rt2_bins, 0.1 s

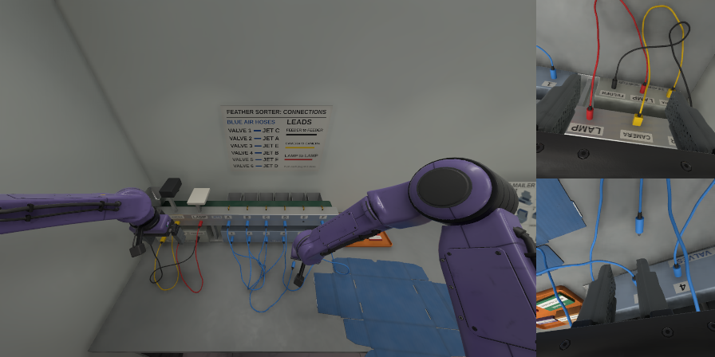R 488 -133 131, 36 -8 -93, 21 98 0, 26. L 482 340 257, 17 0 -99, 0 100 0, 94. Base. Head 0 38. Camera 136 0 787, 79 0 -62, 0 -100 0

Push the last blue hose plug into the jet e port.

0 129 131 117 128 128 125 185 128 128 128 128 128 128 0 128 128 128 128 128
